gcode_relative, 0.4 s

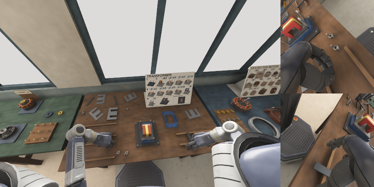R 207 -387 851, -2 0 -100, -2 100 0, 96, tips 15 -12 123, 24 105 124, 7 106 126, -10 40 66, -21 39 59. L 272 191 840, -3 0 -100, 9 100 0, 13, tips 14 -32 124, 24 -61 125, 6 -61 125, -10 -43 56, -22 -42 51. Base. Camera 109 -9 1541, 65 -7 -76, -10 -99 0

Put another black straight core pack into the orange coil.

T2 G91 G1 X1.2 Y-11.8 Z8.5 A-0.5 B-0.3 C0.2 S0.0
